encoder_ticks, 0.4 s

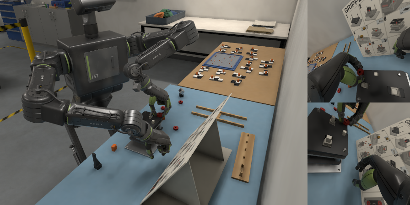R joints 87 25 -100 79 114 -48 -41, 518 -13 58, 0 0 -100, 11 99 0, 31, tips 15 24 125, 24 70 125, 6 69 125, -10 40 66, -21 39 59. L joints 111 18 -111 121 83 -101 153, 391 103 133, 1 1 -100, -59 -81 -1, 19, tips 15 -29 125, 24 -62 126, 7 -64 126, -10 -40 66, -21 -40 59. Torso joints 375. Base. Camera 1053 -429 673, -69 52 -50, 61 79 -2
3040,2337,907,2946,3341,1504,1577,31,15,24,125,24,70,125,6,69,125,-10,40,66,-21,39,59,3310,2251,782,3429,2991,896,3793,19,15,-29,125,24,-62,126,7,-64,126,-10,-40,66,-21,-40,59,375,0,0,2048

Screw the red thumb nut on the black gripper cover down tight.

3040,2337,907,2946,3341,1504,1577,31,15,24,125,24,70,125,6,69,125,-10,40,66,-21,39,59,3324,2317,766,3523,2859,976,3609,3,16,-40,121,23,-58,124,6,-58,123,-10,-40,63,-21,-40,56,375,0,0,2048
